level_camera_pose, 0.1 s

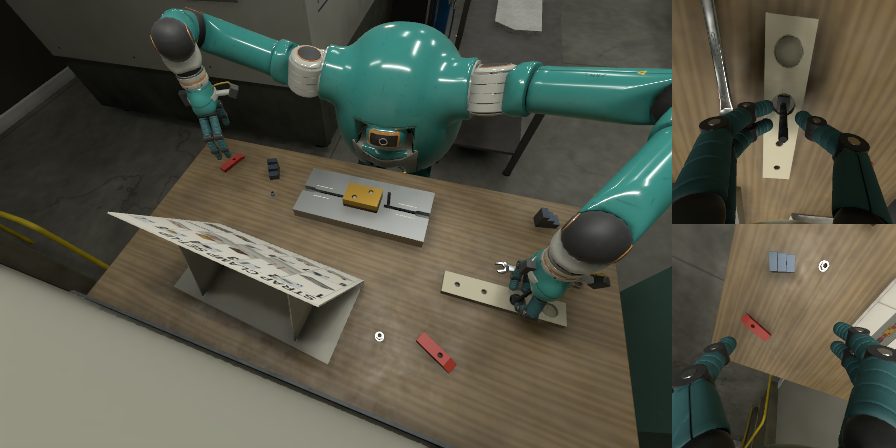R -334 496 601, 0 100 0, 14 0 -99, 108, tips 0 -63 146, 12 61 147, -12 62 147. L 313 614 200, 0 100 0, -30 0 -96, 24, tips 0 21 145, 12 -20 147, -12 -20 146. Base. Camera 660, -8 84 54, 100 9 0
R416624400500600500514500401108t500500500i500500500m500500500 L578654300500600500470500404024t500500500i500500500m500500500 B500500500

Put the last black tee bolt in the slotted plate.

L578654300500600500470500405016t500496500i500505500m500504500
